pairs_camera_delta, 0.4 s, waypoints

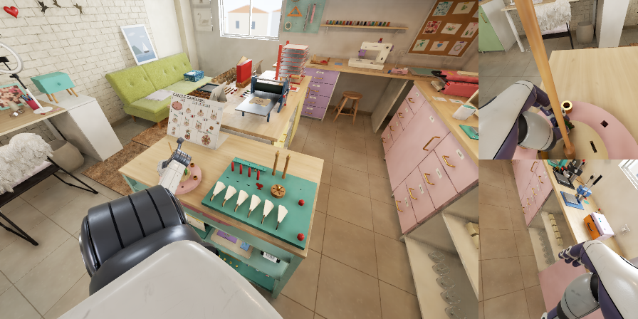R 446 151 276, 0 74 67, 93 -25 28, 96, tips 15 -12 123, 21 106 124, 4 106 125, -13 107 122, -28 104 102. L -354 53 909, -2 35 94, 100 1 1, 0, tips 16 -39 124, 24 -53 126, 7 -54 125, -10 -43 56, -22 -42 51. Head 51 42. Camera 720, 0 -74 -67

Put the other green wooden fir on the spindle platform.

R: position x=+0 y=+0 z=+0 | L: position x=+1 y=+4 z=-2 rotation rx=-0.2 ry=-5.2 rz=-4.5 thumb thumb_x=+2 thumb_y=-14 thumb_z=-5 index index_x=-2 index_y=+8 index_z=-3 middle middle_x=-1 middle_y=+6 middle_z=-3 ring ring_x=+0 ring_y=+1 ring_z=+0 little little_x=+0 little_y=+0 little_z=+0
